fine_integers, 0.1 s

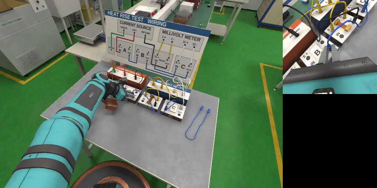R 565 -9 865, 44 -57 -69, -80 -61 0, 12. Camera 67 -167 1484, 64 13 -76, 21 -98 2
56508,-876,86496,23360,-11559,9957,1169

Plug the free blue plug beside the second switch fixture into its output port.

56391,-940,86230,23375,-11564,9933,0
